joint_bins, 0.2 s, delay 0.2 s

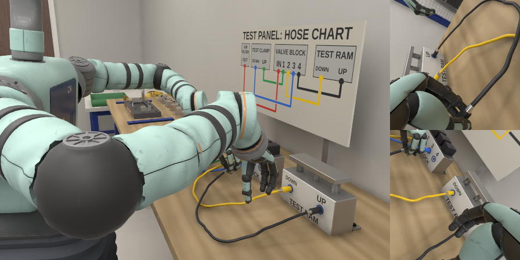R joints 68 69 -57 112 92 -67 41, 509 -170 116, 0 0 -100, 79 62 0, 44, tips 13 11 104, 20 68 105, 5 67 105. L joints 78 57 -77 115 65 -60 44, 505 88 61, 26 16 -95, -56 83 -2, 8, tips 12 -27 105, 20 -47 106, 5 -48 106. Torso joints 258. Base. Camera 334 -733 411, 9 96 -27, 100 -9 0

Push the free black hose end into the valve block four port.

130 124 132 113 155 123 87 140 128 128 128 128 128 128 128 128 128 132 130 120 113 155 153 70 0 128 128 128 128 128 128 128 128 128 128 128 128 128
